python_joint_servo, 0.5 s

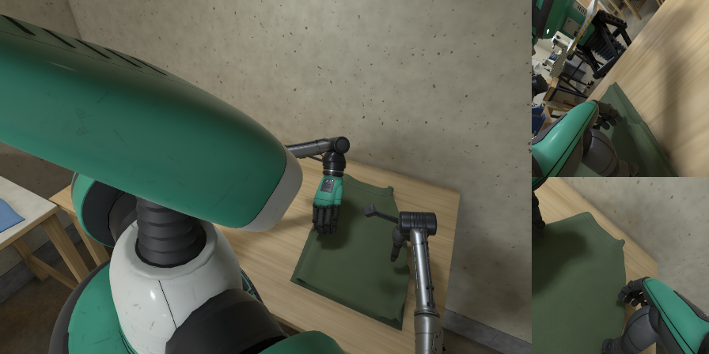R joints 53 10 -52 73 32 -63 18, 598 25 49, -1 0 -100, 88 47 -1, 70, tips 15 4 125, 21 90 126, 4 89 125, -13 90 122, -27 92 108. L joints 60 31 -51 59 90 -107 -134, 502 207 48, 10 -19 -98, 88 47 0, 71, tips 15 -4 125, 21 -89 125, 4 -90 126, -12 -90 122, -28 -91 109. Torso joints 279. Base. Camera -8 -263 762, 42 65 -63, 84 -55 -1
right.servo_j([0.928, 0.182, -0.910, 1.267, 0.553, -1.104, 0.307])
right.gripper.move(0.070)
right.move_thumb(0.015, 0.004, 0.125)
right.move_index(0.021, 0.090, 0.126)
right.move_middle(0.004, 0.089, 0.125)
right.move_ring(-0.013, 0.090, 0.122)
right.move_little(-0.027, 0.092, 0.108)
left.servo_j([1.049, 0.547, -0.893, 1.023, 1.577, -1.863, -2.339])
left.gripper.move(0.071)
left.move_thumb(0.015, -0.004, 0.125)
left.move_index(0.021, -0.089, 0.125)
left.move_middle(0.004, -0.090, 0.126)
left.move_ring(-0.012, -0.090, 0.122)
left.move_little(-0.028, -0.091, 0.109)
torso.move(0.279)
base.move(0.000, 0.000, 0.000)

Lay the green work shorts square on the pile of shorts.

right.servo_j([0.913, 0.170, -0.917, 1.231, 0.541, -1.066, 0.301])
right.gripper.move(0.071)
right.move_index(0.021, 0.089, 0.126)
right.move_ring(-0.012, 0.090, 0.122)
right.move_little(-0.028, 0.092, 0.109)
left.servo_j([1.057, 0.499, -0.915, 0.943, 1.555, -1.862, -2.368])
left.move_index(0.021, -0.090, 0.125)
left.move_little(-0.028, -0.092, 0.109)
